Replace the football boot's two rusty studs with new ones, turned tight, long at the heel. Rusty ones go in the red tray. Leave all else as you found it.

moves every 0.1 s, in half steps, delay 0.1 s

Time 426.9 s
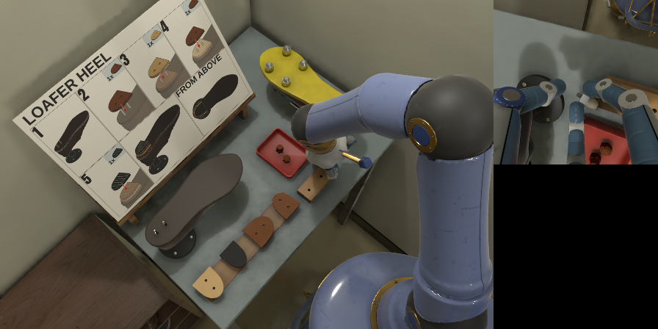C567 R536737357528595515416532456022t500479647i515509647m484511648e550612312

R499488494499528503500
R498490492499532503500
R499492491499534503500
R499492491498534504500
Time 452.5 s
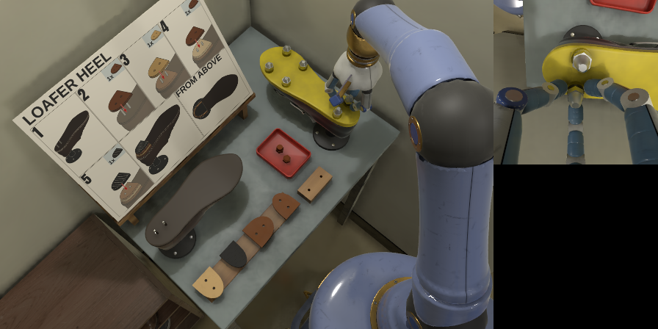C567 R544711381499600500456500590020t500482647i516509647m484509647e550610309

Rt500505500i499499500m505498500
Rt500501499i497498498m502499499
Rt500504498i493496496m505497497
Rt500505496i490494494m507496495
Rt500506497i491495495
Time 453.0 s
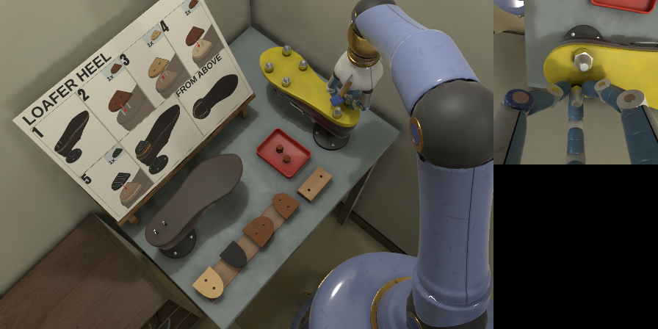C567 R544711380499600500456500590014t500485647i514508647m488507647e550610309

R502500499500502500500i492495496
R502500499500512500500t500505498
R502500499500526500500
R500500500500540500500t500505498i491495496
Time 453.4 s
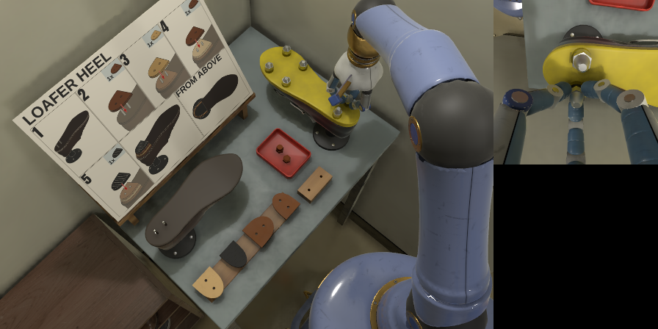C567 R544711380499600500461500592013t500486646i513508647m488507646e550610309

R500500500500554500500m506495497
R500500500499568498500t500506497i490495495m507495496
R502500499499582498500i489495495m508495496
R500502500500596500500t500507497i488495494m508494495
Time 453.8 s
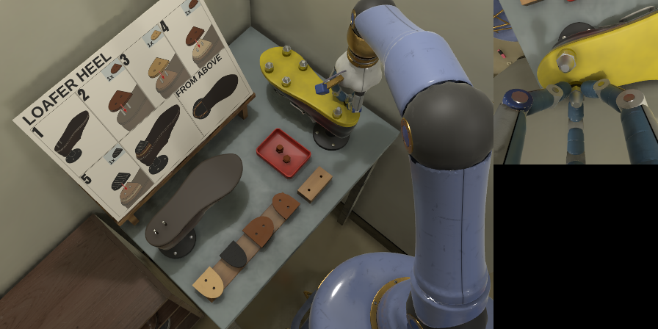C567 R544711380500600500503500600013t500486646i513507647m488507646e548610309

R500502500500608500500
R500502500500616500500
R500502500500616500500
R502500499500616500500
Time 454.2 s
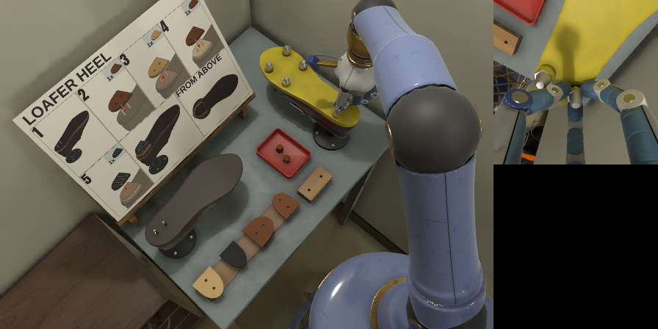C567 R544712380499600500579501561012t500486646i513507647m488506646e542611308

R502500499499616498500
R500502500499616498500
R500500500500614500500
R503500501500606500500
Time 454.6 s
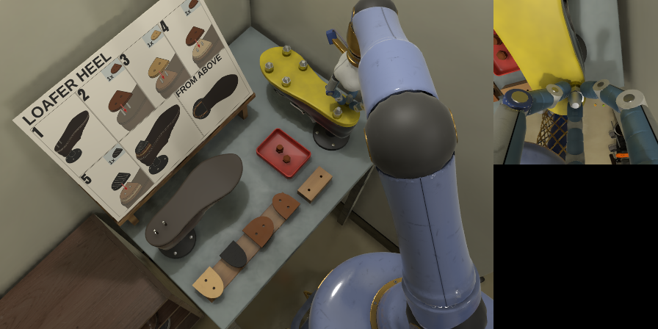C567 R544712380500600500600500493012t500486646i512507646m488506646e538613308

R503502501500594500500
R500500500500558500500t500508496i490495495m509496496
R500500500499524498500
Rt500507497i492496497m508497497
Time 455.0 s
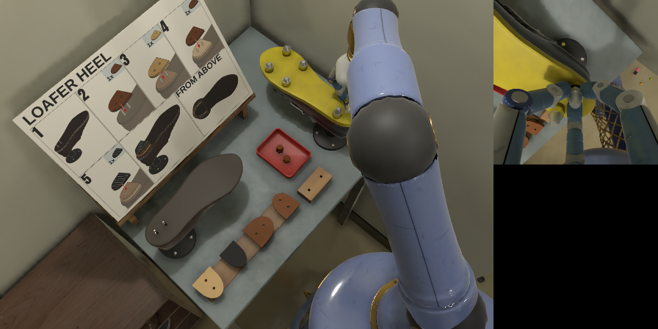C567 R543712380499600500581500441012t500485646i512507646m487506646e533614307

Rt500506498i493496497m507497497
R500500500500500500500t500505498i495497497m506497497
Rt500502499i498499499m502499499
Rt500500499i500500499m499500500
Rt500499500i501500500m499501500
Rt500498500i501501500m498501500
Rt500497500i502501500m498501500
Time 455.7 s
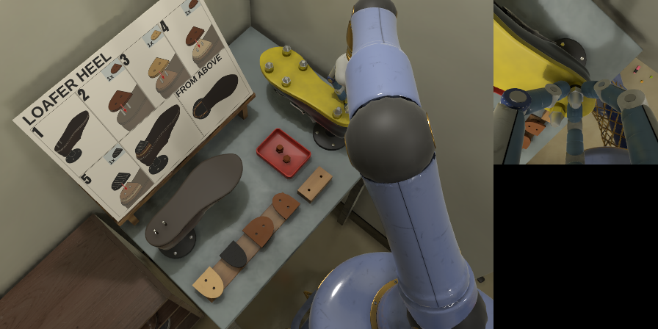C567 R543712380500600499581500441016t500484647i513508647m486507647e533614307

Rt500497500i502502500m498501500
Ri503502500m498501500
Ri502501500m499502500
hold
R500498500500496500500
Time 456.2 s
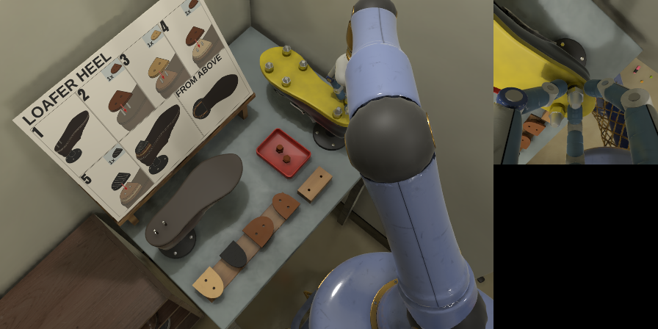C567 R543712380500600499581500441022t500481647i516510647m484509647e533615307

R502492499500482500500
R502486499501464502500
R503488501501434502500
R501496502500408500500
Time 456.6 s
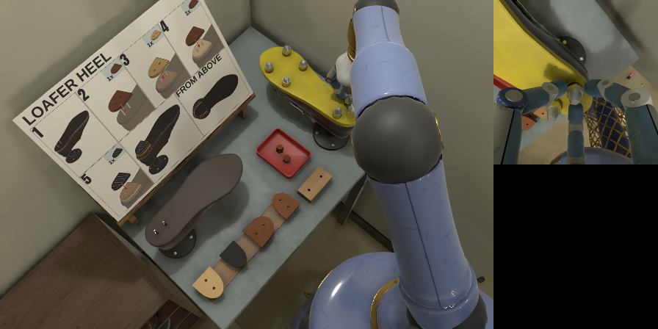C567 R544710380499600500594501465022t500481647i516510647m484509647e536613307

R500500500500394500500
R499500498500392500500
R500498500501392502500
R501500502501392502500
